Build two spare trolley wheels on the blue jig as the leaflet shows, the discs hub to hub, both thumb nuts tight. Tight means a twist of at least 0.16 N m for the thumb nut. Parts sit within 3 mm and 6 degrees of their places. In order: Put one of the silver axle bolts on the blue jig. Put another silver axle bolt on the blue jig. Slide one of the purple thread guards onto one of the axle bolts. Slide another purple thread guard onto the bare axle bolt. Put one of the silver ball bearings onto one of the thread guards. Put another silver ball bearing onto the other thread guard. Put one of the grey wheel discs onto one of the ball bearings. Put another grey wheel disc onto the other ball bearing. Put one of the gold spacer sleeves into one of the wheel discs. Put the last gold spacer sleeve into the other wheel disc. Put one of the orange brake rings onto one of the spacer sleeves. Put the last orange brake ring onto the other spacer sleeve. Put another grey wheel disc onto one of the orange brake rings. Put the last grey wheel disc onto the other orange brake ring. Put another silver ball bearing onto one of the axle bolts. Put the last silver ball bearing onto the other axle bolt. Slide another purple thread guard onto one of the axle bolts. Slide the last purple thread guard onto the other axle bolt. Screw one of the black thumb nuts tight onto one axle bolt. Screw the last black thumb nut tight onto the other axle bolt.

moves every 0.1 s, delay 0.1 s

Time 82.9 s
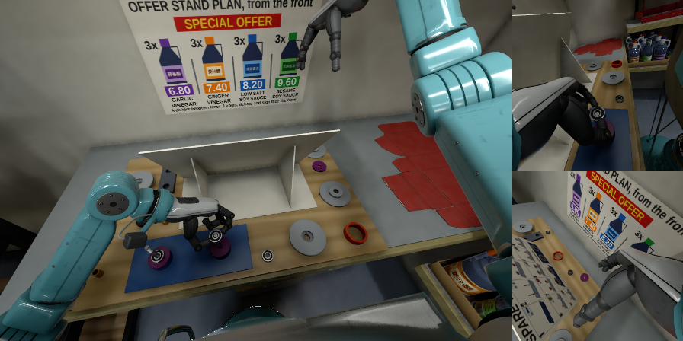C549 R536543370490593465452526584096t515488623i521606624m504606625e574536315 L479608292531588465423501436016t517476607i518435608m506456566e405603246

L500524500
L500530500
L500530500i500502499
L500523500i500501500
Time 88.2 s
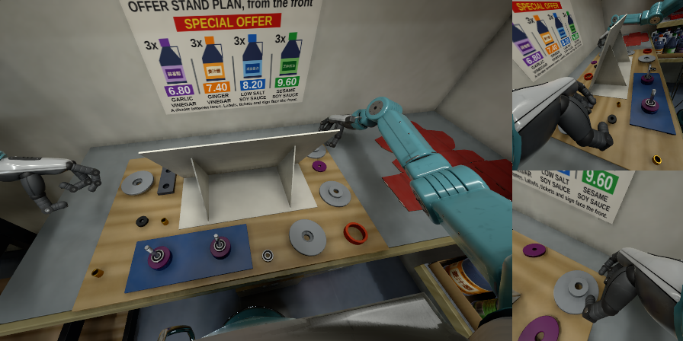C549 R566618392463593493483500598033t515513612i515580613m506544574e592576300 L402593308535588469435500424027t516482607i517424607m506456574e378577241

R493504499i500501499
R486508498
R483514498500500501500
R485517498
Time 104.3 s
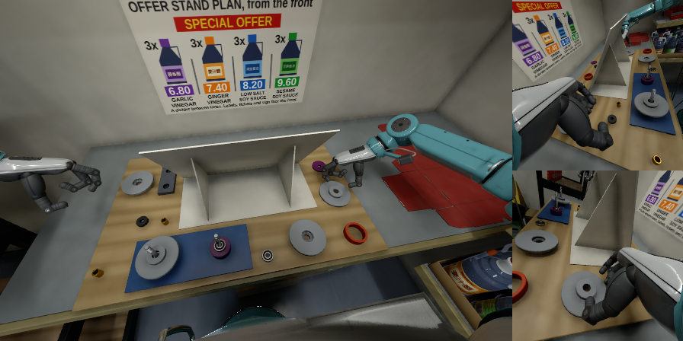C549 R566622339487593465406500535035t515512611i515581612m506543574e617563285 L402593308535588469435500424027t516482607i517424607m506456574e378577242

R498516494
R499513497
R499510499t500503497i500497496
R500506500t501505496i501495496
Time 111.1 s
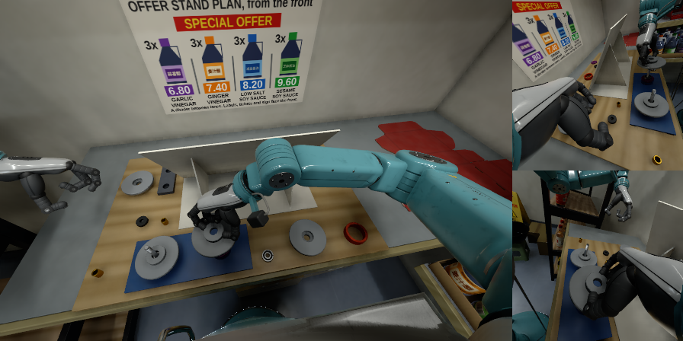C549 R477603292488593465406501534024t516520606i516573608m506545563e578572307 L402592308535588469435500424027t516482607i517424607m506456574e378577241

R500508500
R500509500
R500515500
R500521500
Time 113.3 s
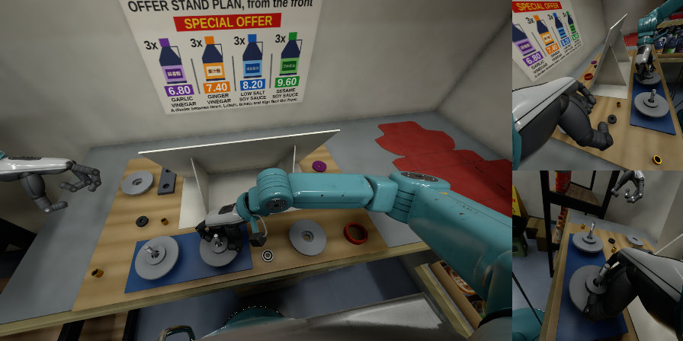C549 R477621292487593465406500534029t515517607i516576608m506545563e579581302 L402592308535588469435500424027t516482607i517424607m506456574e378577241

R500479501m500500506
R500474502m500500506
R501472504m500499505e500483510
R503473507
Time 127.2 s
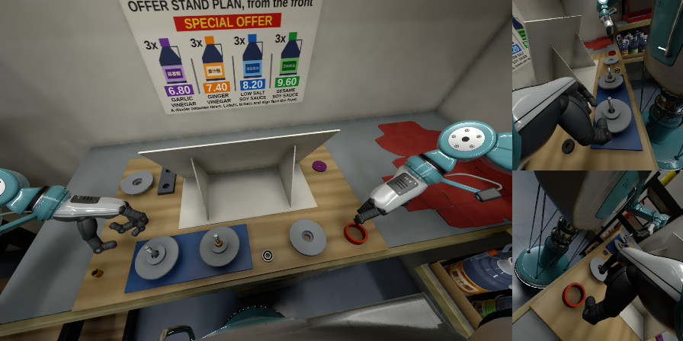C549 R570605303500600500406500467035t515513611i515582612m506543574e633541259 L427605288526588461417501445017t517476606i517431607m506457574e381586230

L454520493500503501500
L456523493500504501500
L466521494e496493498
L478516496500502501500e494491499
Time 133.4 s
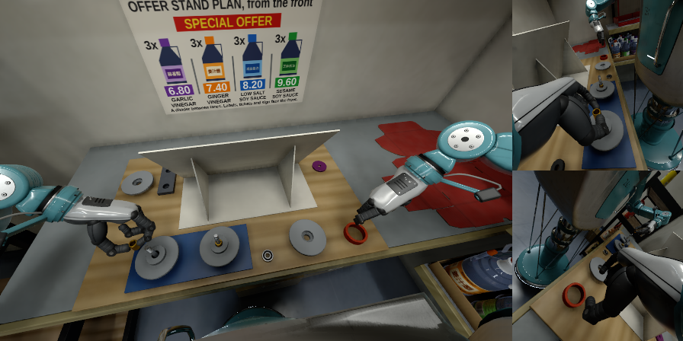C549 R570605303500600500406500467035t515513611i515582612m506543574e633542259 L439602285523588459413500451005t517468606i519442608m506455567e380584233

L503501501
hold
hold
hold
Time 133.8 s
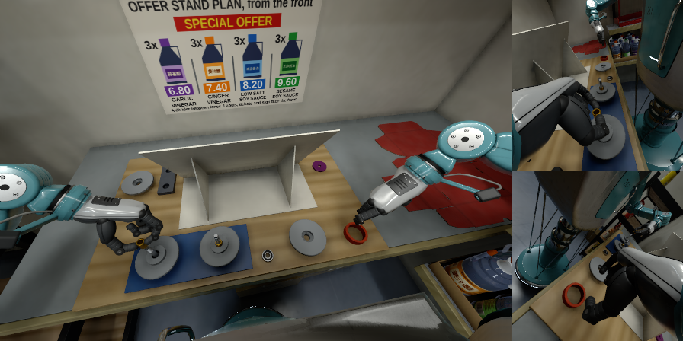C549 R570605303500600500406500467035t515513611i515582612m506543574e633542259 L442602285523588459413500450004t517468606i519442608m506456568e381585234

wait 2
L499502500
L499504500
L499506500500500501500
L500506499
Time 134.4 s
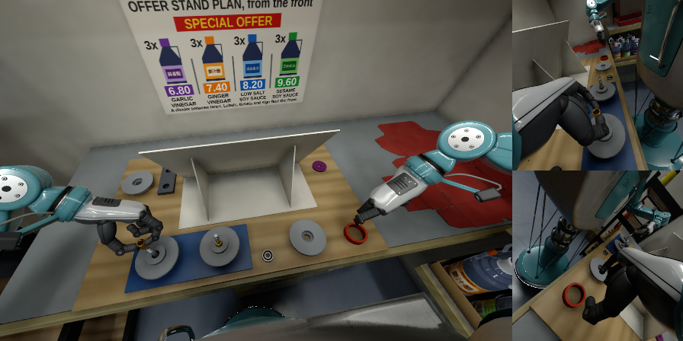C549 R570605303500600500406500467035t515513611i515582612m506543574e633542259 L441603285523588459413500450004t517468606i519442608m506456568e381585234

L500507500
L500508500
hold
hold
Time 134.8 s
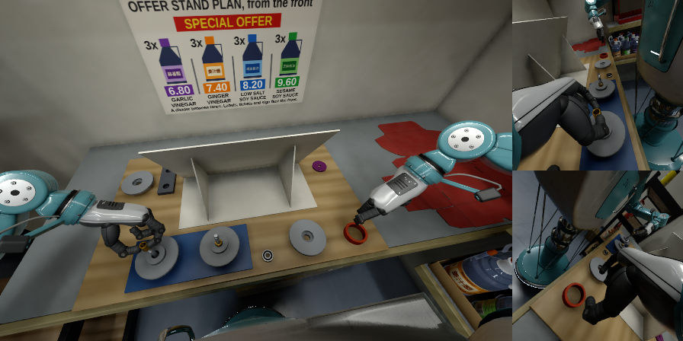C549 R570605303500600500406500467035t515513611i515582612m506543574e633542259 L441606285523588459413499450004t517468606i519442608m506456568e382586233

L500500500
hold
L500502500
L500510500
L500519500
L500522500
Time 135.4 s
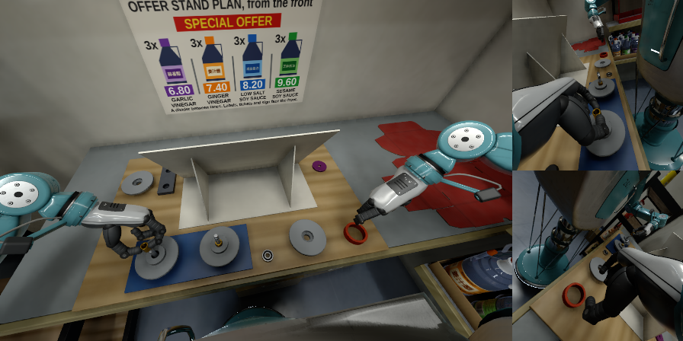C549 R570605303500600500406500467035t515513611i515582612m506543574e633542259 L441608285523588459413499450004t517468606i519442608m506456568e382587232

L500520500
L500515500
L500511500
L500509500i500501500
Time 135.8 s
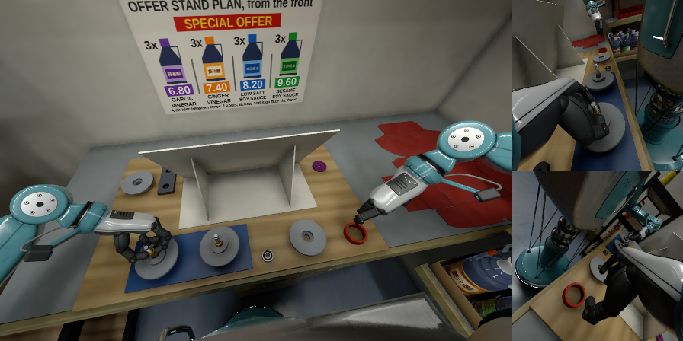C549 R570605303500600500406500467035t515513611i515582612m506543574e633542259 L441616285523588459413499450004t517468606i519442608m506456568e383589230

L500507500t500501500i500499500
L500504500t500502500
Lt500503501i500498500
Lt500503501i500497500
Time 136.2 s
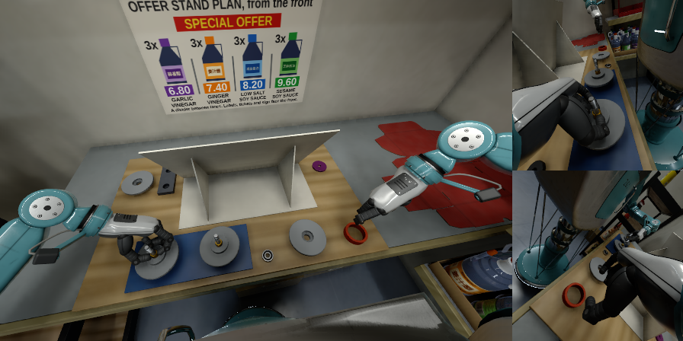C549 R570605303500600500406500467035t515513611i515582612m506543574e633542259 L441619285523588459413500450006t518469606i519441608m506456568e384590230

L500498500t499506501i499491500m500500501
L499492500t499508500i498488500m500500504
L499484500t499507500i498492500m500500505
L499474502t500501500i499497500
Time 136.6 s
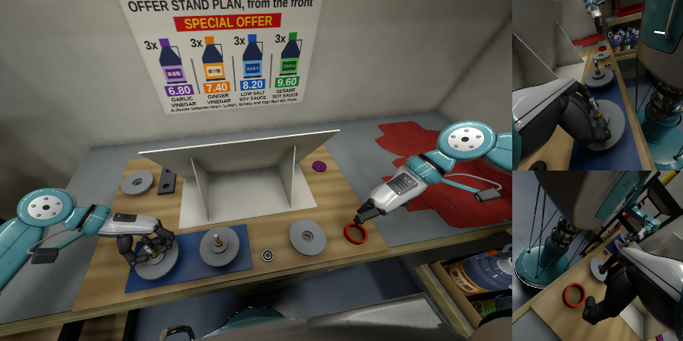C549 R570605303500600500406500467035t515513611i515582612m506543574e633542259 L441618285523588459413499450015t517475607i518433608m506457569e384589230

L498468505t500498500i500501500m500500503
L494472510
L492480514
L494489510
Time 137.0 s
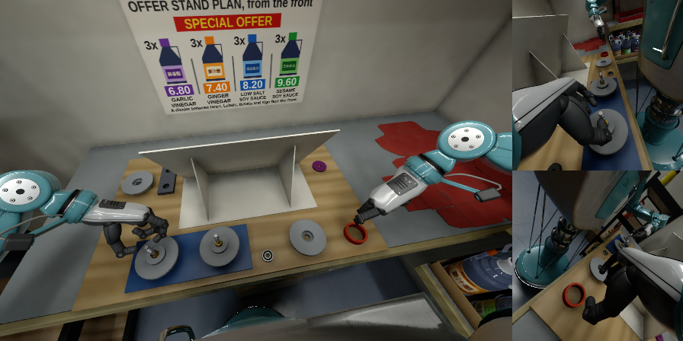C549 R570605303500600500406500467035t515513611i515582612m506543574e633542259 L439605288523589459413499450017t517476607i517431608m506457574e382585236

hold
hold
hold
hold
Rt500499500
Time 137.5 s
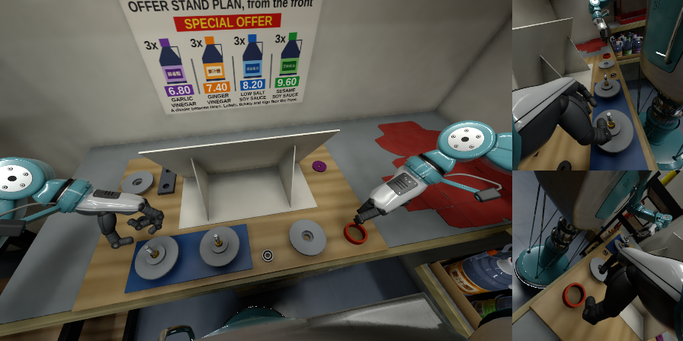C549 R570605303500600500406500467035t515513611i515582612m506543574e633542259 L439603290523588459413499450017t517475607i517431608m506457574e382585237

Rt501495504i500507502m500501505
Rt502482508i501522503m498512524
Rt501467505i503536499m497546540
Rt500458492i505536494m498577529
Rt498468489i505527492m500575509
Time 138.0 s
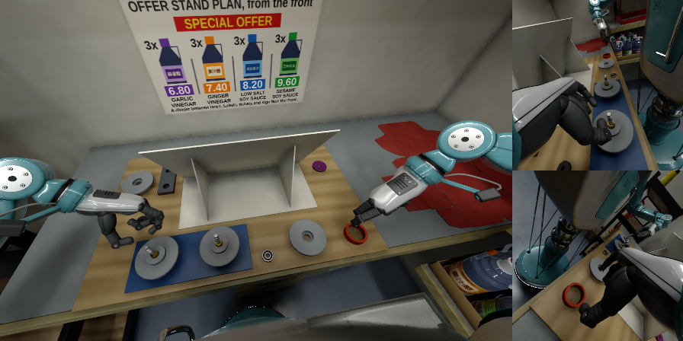C549 R570605303500600500406500467068t516496619i516603615m504555599e633542259 L439603290523588459413499450017t517475607i517431608m506457574e382585237

Rt499484489
Rt499495494
hold
R500500501500499500500t500502501i500497502m500498502 L499499502501500500500
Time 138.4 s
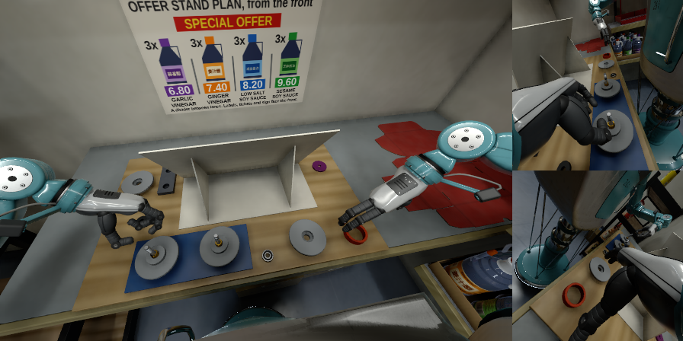C549 R570605303500600500406500467096t515465607i521629607m504629609e633542259 L439603290523588459413499450017t517475607i517431608m506457574e382585237

R499505502500497500500t500508507i500491507m500492507 L491496508504499502500
R498510503500494500500t500512510i500488510m500488510 L482492517507497504500
R498515503500491500500i500489509m500488509 L473490525510495506500
R498518504500490500500t500508505i500488508m500488508 L466489531512495508500
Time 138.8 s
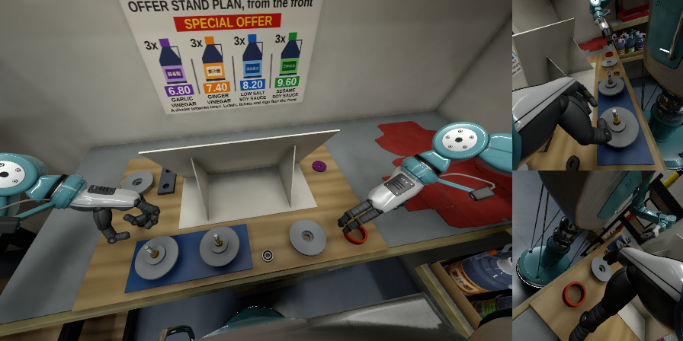C549 R570607303500600500407499462096t515471612i521622613m504623615e632543262 L435602294521591464414500449017t517475607i517431608m506457574e381583238

R499516502500491500500t500505503i500487508m500488507 L463489533513495509500
R499511501500494500500t500504502i500488506m500488505 L463490534513494509500
R500506500t500504502i500487504m500488503 L464491534513494509500
R500502500t500505503i500488502m500489501 L465492533513495509500
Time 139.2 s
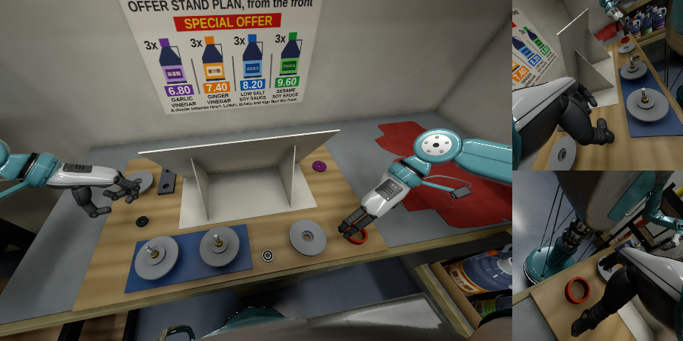C549 R569614304499600500413499451096t515479618i521608623m504608624e631548266 L420598308512598483419500442017t517475607i517431608m506457574e378578241

Rt500508505i500491501m500489501 L469494529511495508500
Rt500508504i500494500m500489500 L476496522508496507500
Rt500512503i500495500m500495500 L487498512
Rt500512502i500495500m500496500 L496499505502499502500
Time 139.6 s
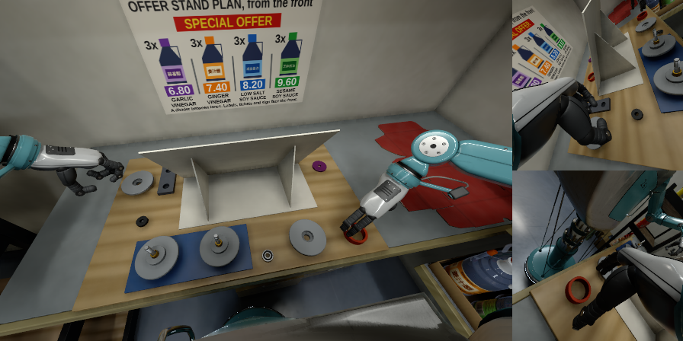C549 R569614304499600500413499451093t515486622i521595625m505594625e631548266 L406595321501600498423500437017t517475607i517431608m506457574e378575244

Rt500509501
Rt500505500
Rt500504500
Rt500504500
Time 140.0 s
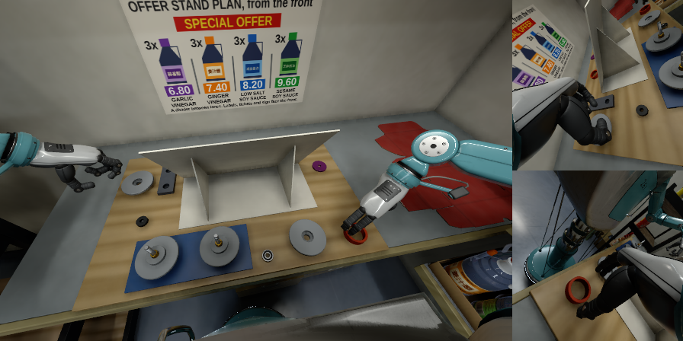C549 R569614304499600500413499451075t515500625i521590625m505590625e631548266 L405595322500600500423500436017t517475607i517431608m506457574e378575245

R500501500t500499500
R500507498500499499500t500503500i500497500m500498500
R501515497t500501500i501500500m499500500
R501519497t500502500i500499500m500499500
R500520498t500501500i500502500m500501500
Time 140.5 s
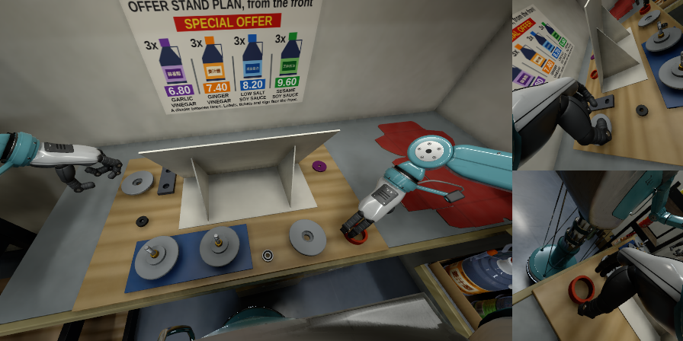C549 R569618304500600500413500450072t515502625i521589625m504589625e630549267 L405595322500600500423500436017t517475607i517431608m506457574e378575245

R500518498i500501500
R500515499
R500510500
R500507500e499499503
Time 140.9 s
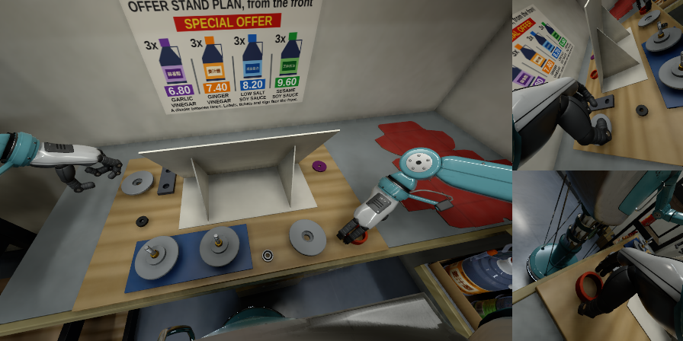C549 R569625303500600500413500450072t515503625i521590625m504590625e630552267 L405595322500600500423500436017t517475607i517431608m506457574e378575245

R500504500
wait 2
Rt500502500i500497500m500497500
Rt500504500i500495500m500495500
Ri500495500
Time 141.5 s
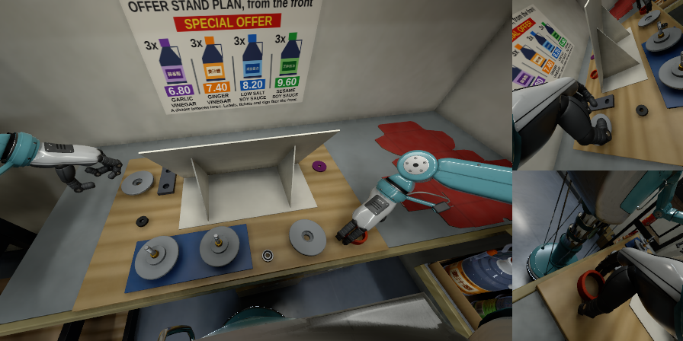C549 R569627303500600500413500450071t515503625i521589625m504590625e629552268 L405595322500600500423500436017t517475607i517431608m506457574e378575245

Rt500504500i500495500m500495500
Rt500504500i500495500m500495500
Rt500504500i500495500m500495500
Rt500504500i500495500m500495500
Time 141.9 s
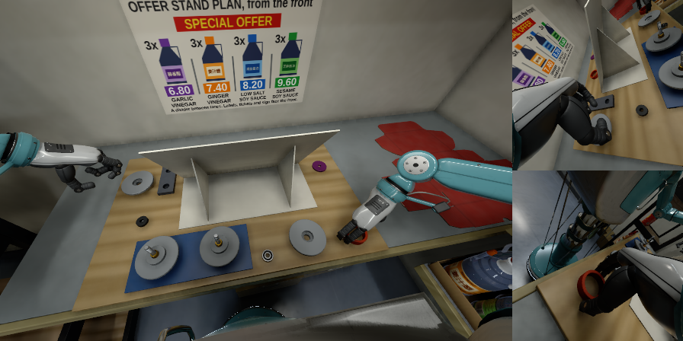C549 R569627303500600500413500450060t515508625i521583625m504583625e629552268 L405595322500600500423500436017t517475607i517431608m506457574e378575245

Rt500504500i500495500m500495500
Rt500499500i501500500m500495500
Ri500501500m500495500
Rt500501500i500499500m500499500
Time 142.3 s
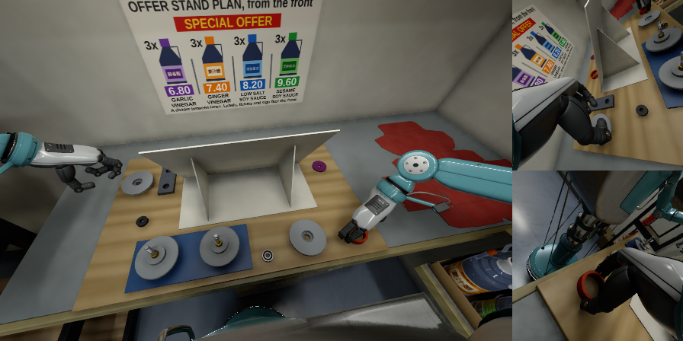C549 R569627303500600500413500450054t515509625i521580625m504577626e629552268 L405595322500600500423500436017t517475607i517431608m506457574e378575245

Rt500507500i500496500
Rt501511499i500493499m500499499
Rt501512499i500493499m500497499
hold
R500499500t500511499i499492499m500495499
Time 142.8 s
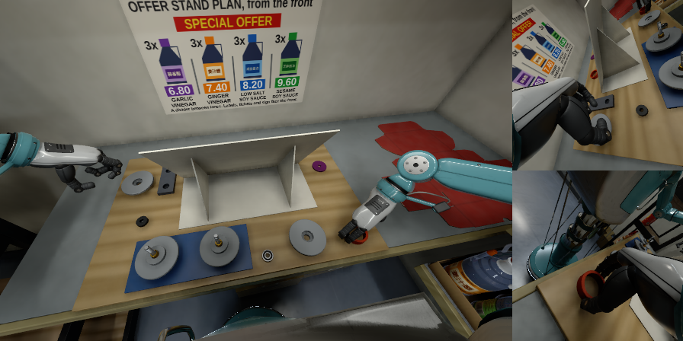C549 R569627303500600500413500450051t515511624i521578625m504577625e629552268 L405595322500600500423500436017t517475607i517431608m506457574e378575245

R500496500
R500492500
R500490500
R500488500
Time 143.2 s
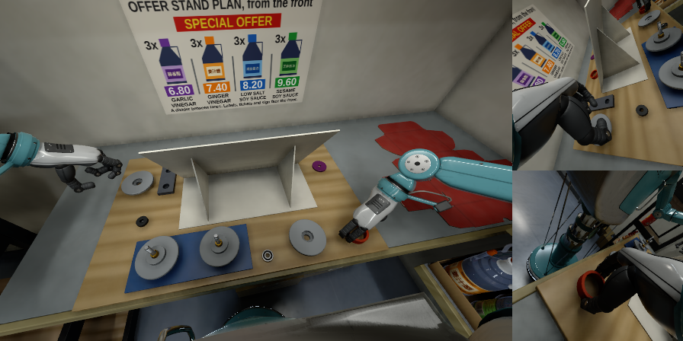C549 R569625303500600500413500450051t515512624i521578625m504576625e630551268 L405595322500600500423500436017t517475607i517431608m506457574e378575245

R500487500
R500488500
R500492500
hold
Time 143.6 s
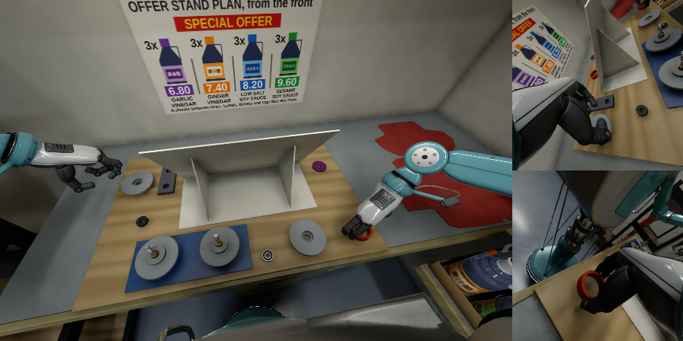C549 R569620303500600500413500450051t515511624i521578625m504576625e630549267 L405595322500600500423500436017t517475607i517431608m506457574e378575245

hold
hold
R491496499
R482491497500501500500
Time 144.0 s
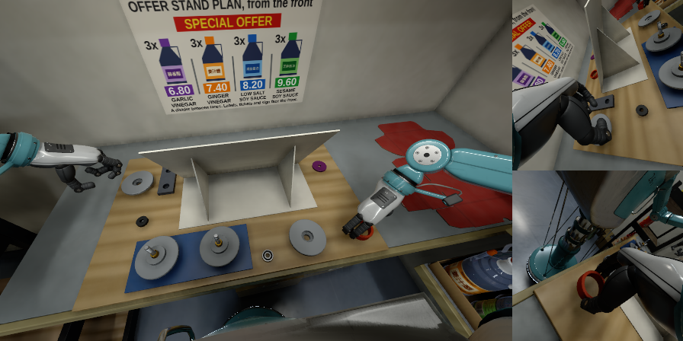C549 R569619303500600500413500450051t515511624i521578625m504576625e630549267 L405595322500600500423500436017t517475607i517431608m506457574e378575245

R471487496500502500500
R463484495500502499500
R458484495500502499500
R457485495500503500500
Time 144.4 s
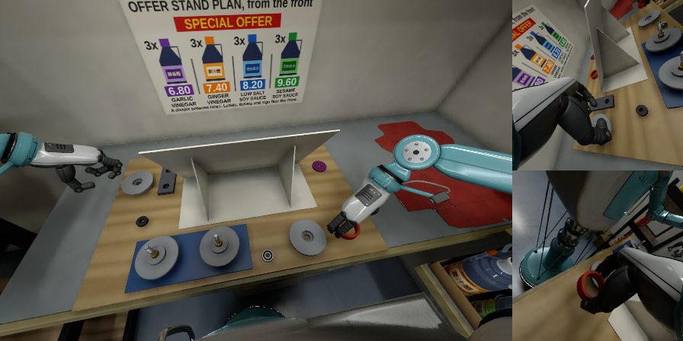C549 R556613301501600500412501452051t515511624i521578625m504576625e628551271 L405595322500600500423500436017t517475607i517431608m506457574e378575245

R457487494500503500500
R457487494500502500500
R456488494500502500500e477511530
R456489494499503500500e474509531
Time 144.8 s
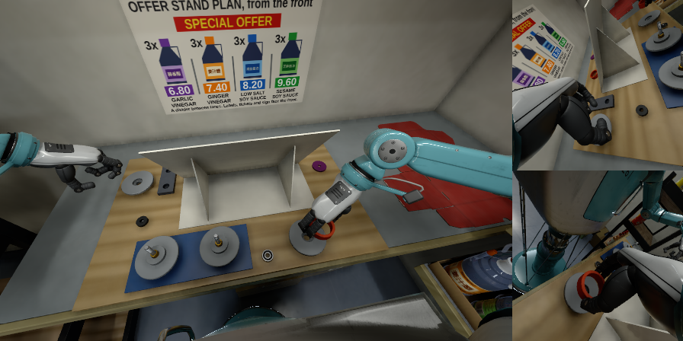C549 R537607299502600500411502455051t515511624i521578625m504576625e622557281 L405595322500600500423500436017t517475607i517431608m506457574e378575245

R456490494499503500500
R456491494500502500500
R456492494500502500500
R456492494500503499500
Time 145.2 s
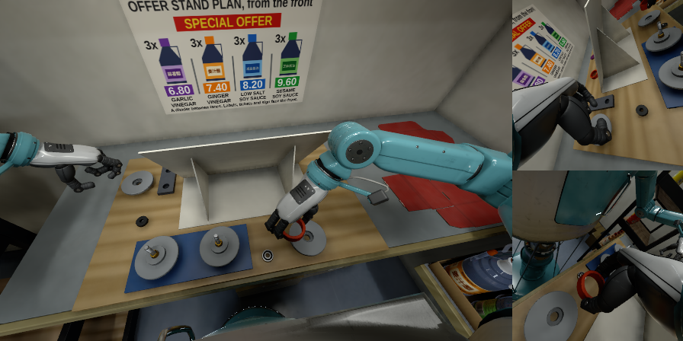C549 R518603297503600499409502459051t515512624i521578625m504576625e609561295 L405595322500600500423500436017t517475607i517431608m506457574e378575245

R456493494
R455493495500502500500
R455494494500503500500
R455494494500503500500t499511499i500492499
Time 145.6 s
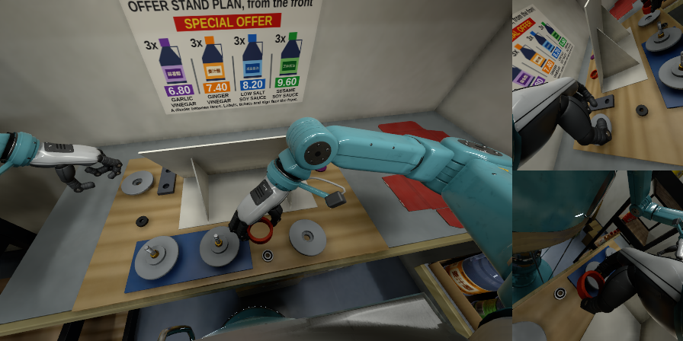C549 R499600294505600499408504462051t515512624i521578625m504576625e591564306 L405595322500600500423500436017t517475607i517431608m506457574e378575245

R456496494500502500500e455498514
R457497495500502500500
R467500496500502500500
R478502497
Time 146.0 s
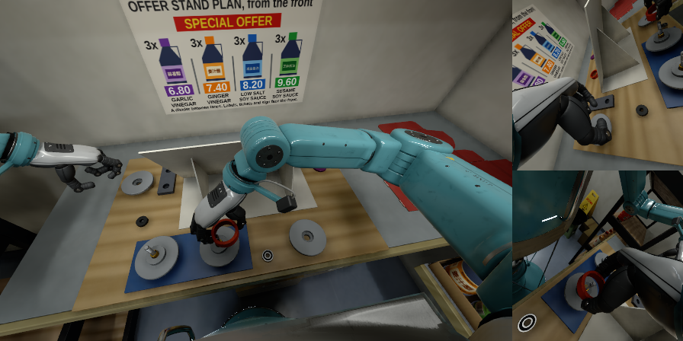C549 R481599292506600498406505465051t514511624i521578625m504576625e572564312 L405595322500600500423500436017t517475607i517431608m506457574e378575245

R490502498500501501500
hold
hold
hold
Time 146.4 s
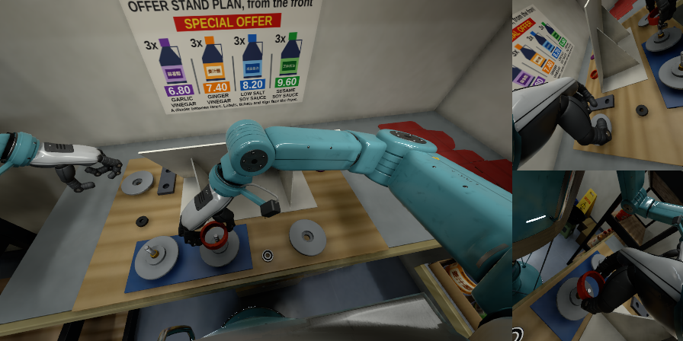C549 R477600291505600498406504466051t514511624i521578625m504576625e566564313 L405595322500600500423500436017t517475607i517431608m506457574e378575245

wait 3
R500501502502500500500
R501503504503500500500
R501505503
R500506501
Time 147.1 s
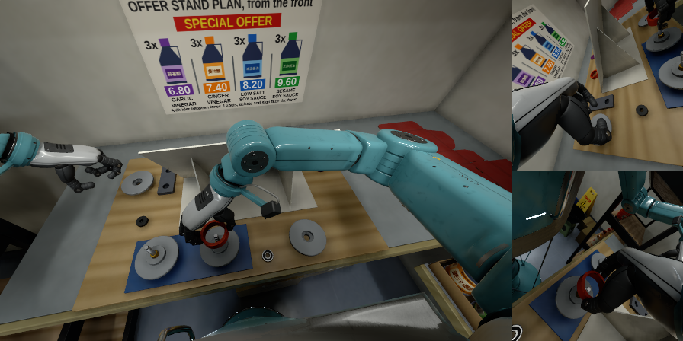C549 R477600292505600500406505466051t514511624i521578625m504576625e566564313 L405595322500600500423500436017t517475607i517431608m506457574e378575245

R500507500t501511499
R500509500
R500515500
R500521500
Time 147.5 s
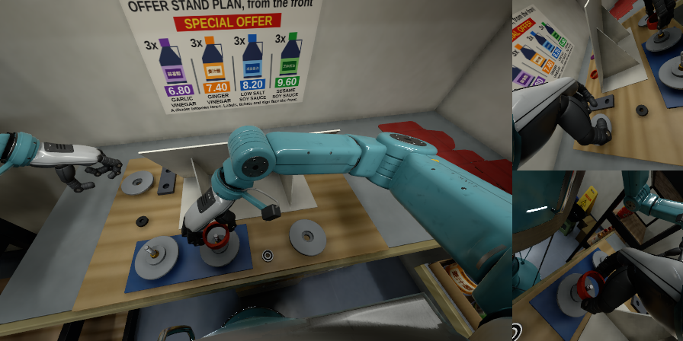C549 R477603292505600501406505466051t514511624i521578625m504576625e567566312 L405595322500600500423500436017t517475607i517431608m506457574e378575245

R500523500
R500520500
R500515500
R500512500
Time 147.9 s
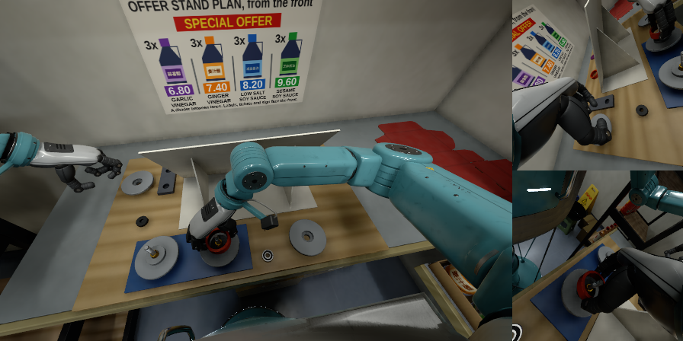C549 R477612292505600501406505466051t514511624i521578625m504576625e567571310 L405595322500600500423500436017t517475607i517431608m506457574e378575245

R500509500
R500507500
R500504500
hold
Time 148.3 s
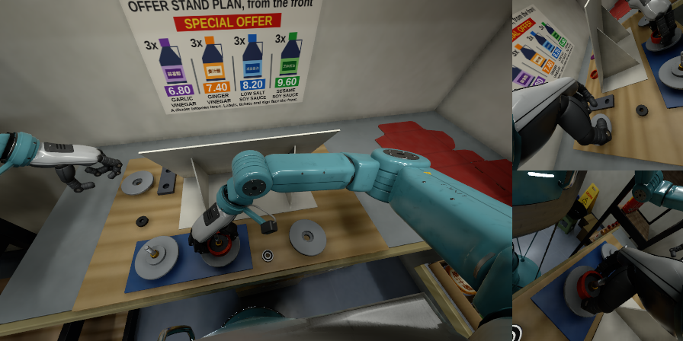C549 R477616292505600501406505466051t514511624i521578625m504576625e568573309 L405595322500600500423500436017t517475607i517431608m506457574e378575245

hold
hold
Rt502512499
Rt501506500i500496500m500498500
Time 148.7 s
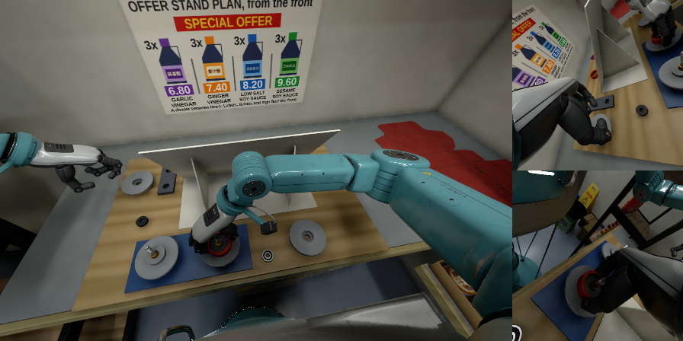C549 R477617292505600501406505466051t515511624i521578625m504576625e568573309 L405595322500600500423500436017t517475607i517431608m506457574e378575245

Rt499500500i500499500m500499500
R500499500t499499500i500501500m500501500
Rt499498500i500502500m500502500
Rt500498500i500502500m500503500
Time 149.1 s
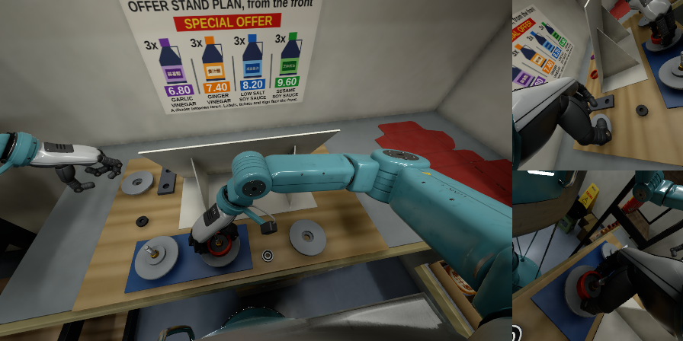C549 R477616292505600501406505466054t514510624i521579625m504577625e568573309 L405595322500600500423500436017t517475607i517431608m506457574e378575245

R500499500t500497500i500503500m500503500
R500494500t500494500i500508500m500510500
R500487500t501496500
R500479500t501498500
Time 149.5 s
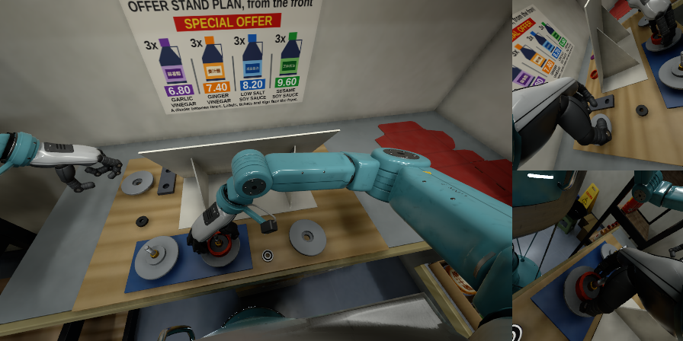C549 R477615292505600501406505466064t514506624i521585625m504584626e568572309 L405595322500600500423500436017t517475607i517431608m506457574e378575245

R500470500
R500468500
R500470500
R500479499
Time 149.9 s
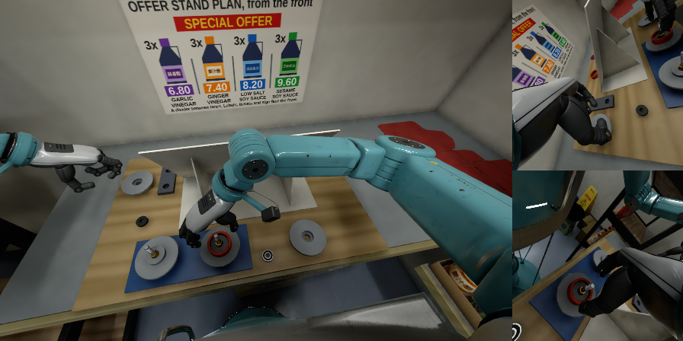C549 R477603292505600501406505466068t515505624i521588625m504588625e567567312 L405595322500600500423500436017t517475607i517431608m506457574e378575245

R500490500
hold
hold
hold
B499502497
